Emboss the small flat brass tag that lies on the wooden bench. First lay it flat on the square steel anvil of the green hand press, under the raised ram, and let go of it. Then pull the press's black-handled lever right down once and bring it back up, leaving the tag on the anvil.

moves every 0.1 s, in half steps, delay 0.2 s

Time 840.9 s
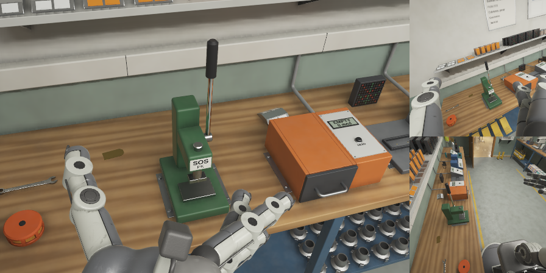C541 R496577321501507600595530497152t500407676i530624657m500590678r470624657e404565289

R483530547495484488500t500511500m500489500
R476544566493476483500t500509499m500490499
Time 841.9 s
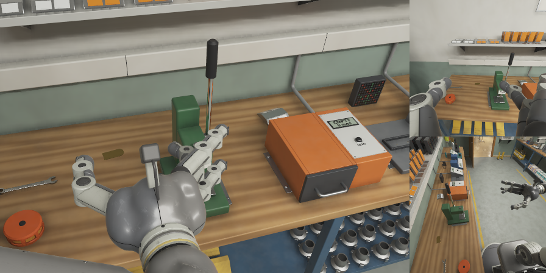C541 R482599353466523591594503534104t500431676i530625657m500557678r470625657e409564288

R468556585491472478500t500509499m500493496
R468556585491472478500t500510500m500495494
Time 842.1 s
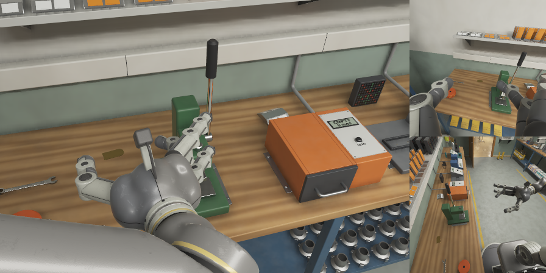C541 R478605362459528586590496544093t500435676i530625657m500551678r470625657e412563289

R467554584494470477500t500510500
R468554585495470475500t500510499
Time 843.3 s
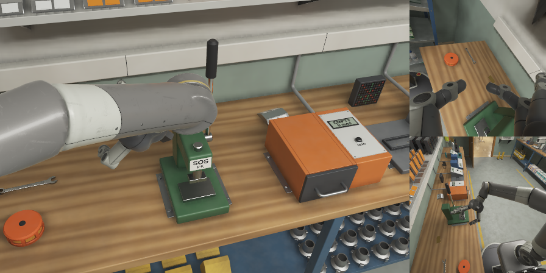C541 R456645417438567541521464591040t500464669i530620661m500528667r470620661e441566315

R481560569515460470500
R484558563517460471500
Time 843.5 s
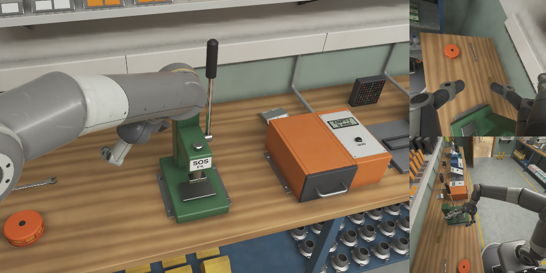C541 R453652425440572534502459591055t500460668i530624657m500539670r470624657e445569323

R485556560517462471500
R485554555519462471500
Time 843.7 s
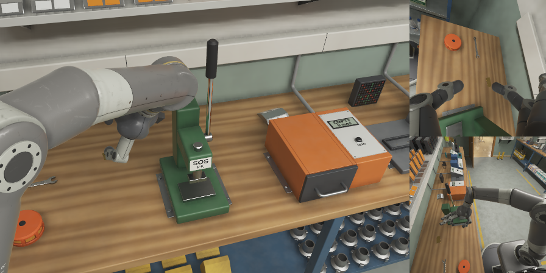C541 R451658432443577528483455588059t500458668i530624657m500540670r470624657e448572330

R486552554521460472500
R489552553521460472500
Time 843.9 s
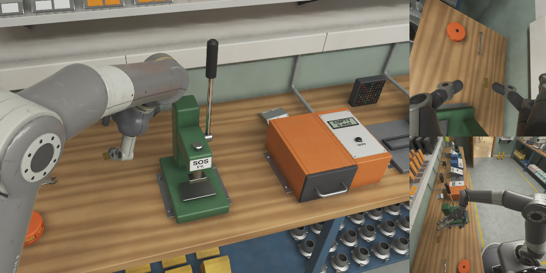C541 R449665439447581525465453581060t500457668i530624657m500540670r470624657e450576336

R488554555521460472500
R486554554521460472500
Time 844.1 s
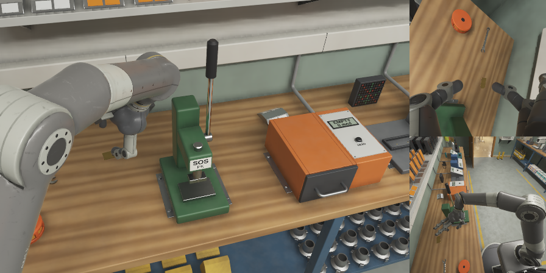C541 R447671445451584522448451570060t500457668i530625657m500541670r470624657e452579341

R487554552521460472500
R487552552521460472500
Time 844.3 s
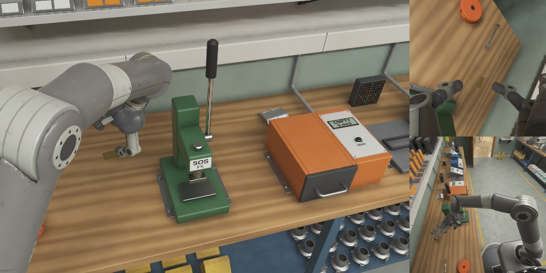C541 R446677451456587521433453557060t500457668i530625657m500541670r470624657e452582346

R487552552519460471500
R486554554519460471500
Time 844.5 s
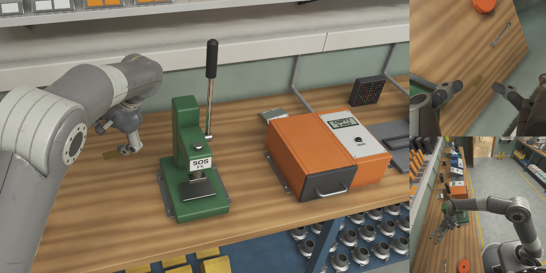C541 R444683457462590521421456542060t500457668i530625657m500541670r470625657e452586351

R486554554521460472500
R487554552520460474500
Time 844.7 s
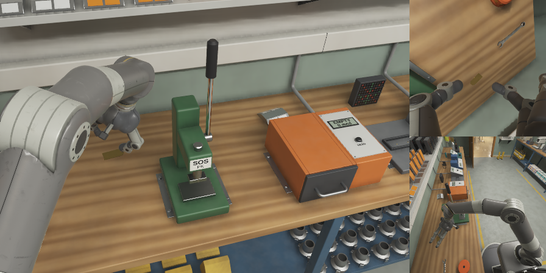C541 R442689462468592522411463526060t500457668i530625657m500541670r470625657e452589356

R490554551520460474500
R489556553521460472500
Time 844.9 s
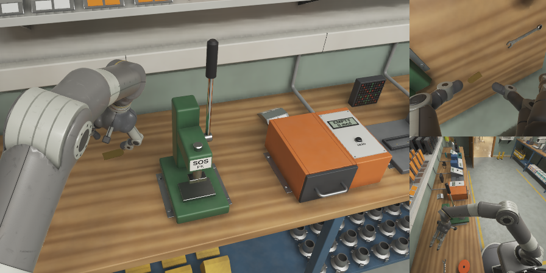C541 R441695468473593524405471508060t500457668i530625657m500541670r470625657e451593361

R488552550520462474500
R490548546519464476500
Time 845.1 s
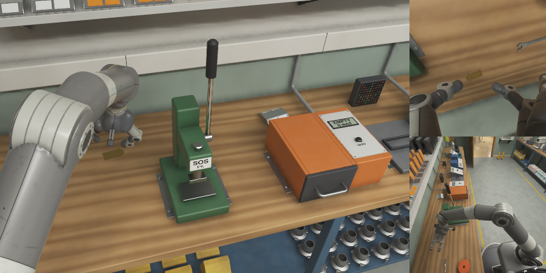C541 R439701474478594526403480491060t500457668i530625657m500541670r470625657e450597365

R493540537517470479500
R496528525512480486500
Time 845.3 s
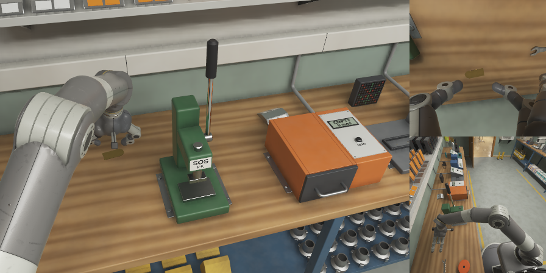C541 R437707480483594530404490475060t500457668i530625657m500541670r470625657e449601369

R499514515506490492500
hold
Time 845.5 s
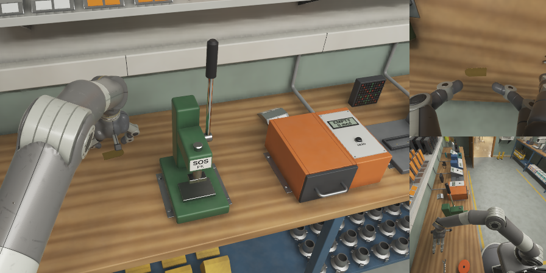C541 R436712484486593533407499463060t500457668i530625657m500541670r470625657e448604372

hold
hold
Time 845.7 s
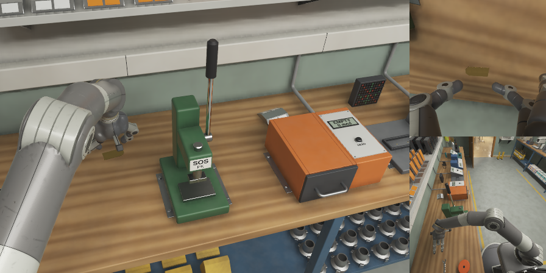C541 R436714486487593535409503459060t500457668i530625657m500541670r470625657e447606373

hold
hold
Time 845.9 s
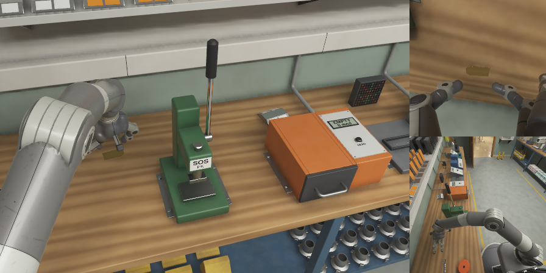C541 R436714486488593535409504459060t500457668i530625657m500541670r470625657e447606373

hold
R503498499
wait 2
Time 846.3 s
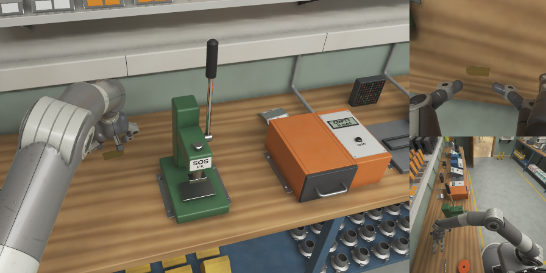C541 R436714486488593535409504459060t500457668i530625657m500541670r470625657e447606373

R498502499
R498512504
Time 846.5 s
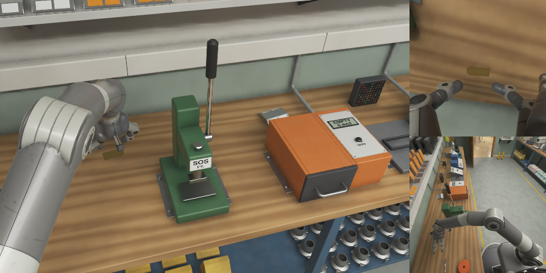C541 R436714486488593535409504459060t500457668i530625657m500541670r470625657e447606373

R495526509e490518515
R493538514498500499500
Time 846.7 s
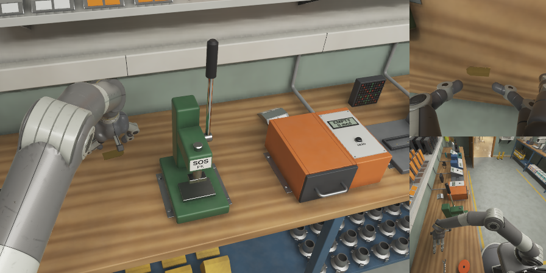C541 R436714486488593535409504459060t500457668i530625657m500541670r470625657e447606373

R492544516
R495538515
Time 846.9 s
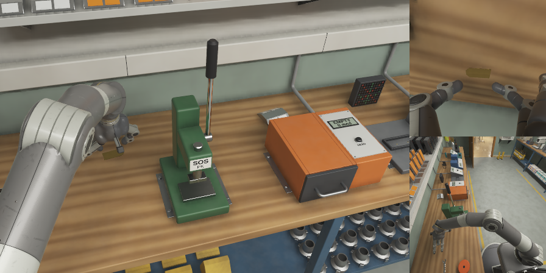C541 R436718487488593535409503459060t500457668i530625657m500541670r470625657e447608375

R497530510
R497520505
